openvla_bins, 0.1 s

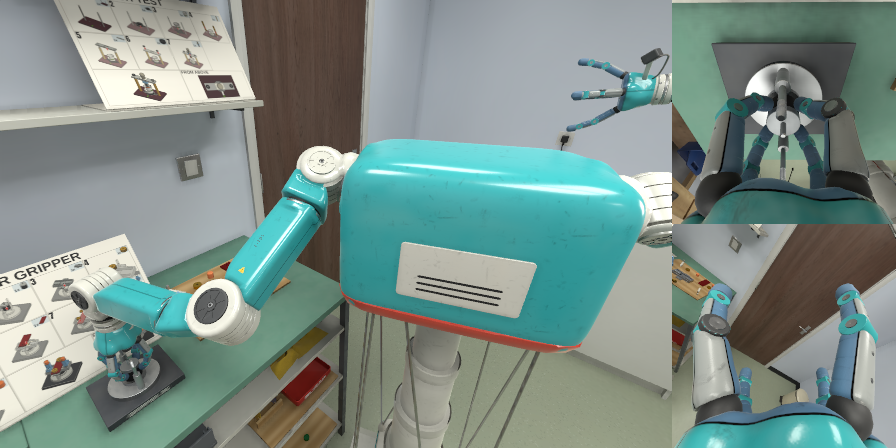R 574 -303 722, -79 -15 59, 60 -28 75, 126, tips 0 -73 123, 72 0 123, 0 72 123, -72 0 123. L -466 320 689, -1 90 44, -10 -44 89, 35, tips 0 24 123, 24 0 123, 0 -25 124, -24 0 123. Base. Camera 668, 1 -89 -45

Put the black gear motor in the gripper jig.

128 128 128 128 128 128 255 128 128 128 128 128 128 128 128 128 128 128 128 129 114 125 126 126 131 106 128 133 128 134 128 128 128 123 128 122 128 128 128 128 128
